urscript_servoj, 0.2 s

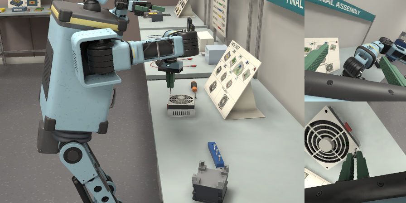R joints 106 -2 -103 84 -87 77 -138, 414 86 117, 0 0 -100, -69 72 0, 8. L joints 44 47 13 134 -79 64 2, 386 216 461, 49 -87 -7, -86 -49 14, 110. Torso joints 489. Base. Camera -220 -1513 756, 29 87 -39, 94 -33 -2
servoj([1.8474, -0.0341, -1.8006, 1.4662, -1.5220, 1.3411, -2.4135]) # right
rq_move(237) # right
servoj([0.7602, 0.8141, 0.2302, 2.3388, -1.3814, 1.1179, 0.0413]) # left
rq_move(0) # left
set_torso([0.489])
set_base([0.000, 0.000, 0.0000])

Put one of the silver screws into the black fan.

servoj([1.8400, -0.0402, -1.8048, 1.4553, -1.5263, 1.3372, -2.4172]) # right
rq_move(255) # right
